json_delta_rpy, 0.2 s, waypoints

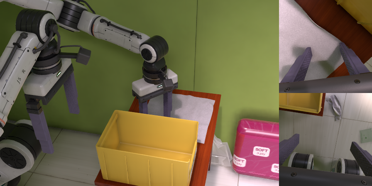R 371 32 553, 0 0 -100, 0 -100 0, 128. L 525 304 364, 0 -1 -100, -68 -73 1, 69. Camera 752 -518 1107, -26 76 -59, 96 28 -6

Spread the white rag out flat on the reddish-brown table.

{"right": {"position": {"x": 0.1, "y": 0.1, "z": -0.1}}, "left": {"position": {"x": -6.2, "y": -5.5, "z": -1.9}, "rotation": {"roll": 0.1, "pitch": 0.6, "yaw": 0.0}, "grip": 0.63}}
